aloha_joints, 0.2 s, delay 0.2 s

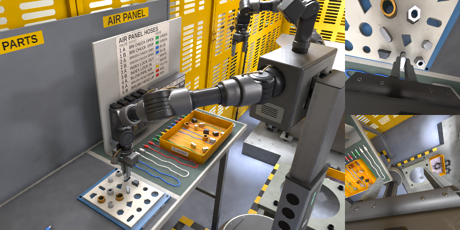R joints 129 36 -133 86 -75 32 132, 564 -386 366, 0 0 -100, 0 -100 0, 110. L joints 90 67 -125 77 -55 7 23, 441 612 58, 0 0 -100, 98 18 0, 12. Torso joints 855. Base. Camera -390 1188 936, 60 -62 -50, -71 -70 2
[1.564, 1.164, -2.188, 1.344, -0.961, 0.128, 0.405, 0.11, 2.249, 0.628, -2.313, 1.495, -1.316, 0.554, 2.306, 1.00, 0.855, 0.000, 0.000, 0.000]

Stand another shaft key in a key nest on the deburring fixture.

[1.524, 1.150, -2.185, 1.326, -0.926, 0.130, 0.409, 0.00, 2.250, 0.628, -2.313, 1.496, -1.316, 0.553, 2.306, 1.00, 0.855, 0.000, 0.000, 0.000]
